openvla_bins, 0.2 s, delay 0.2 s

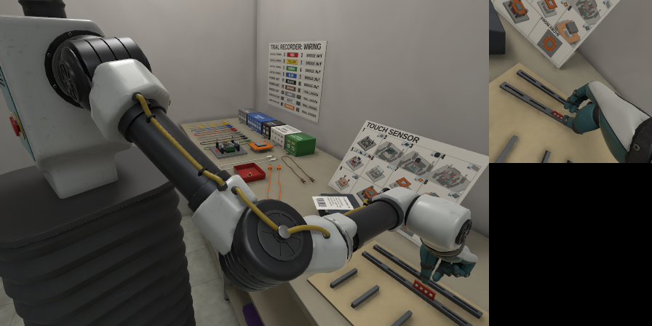R 407 247 567, 1 91 41, 86 -22 46, 11, tips 15 34 124, 24 60 125, 6 60 126, -10 40 66, -21 39 60. Base. Camera 534, -1 -91 -41

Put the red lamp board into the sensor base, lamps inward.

128 134 131 129 128 128 29 128 128 128 128 128 128 128 128 128 128 128 128 128 128 128 128 128 128
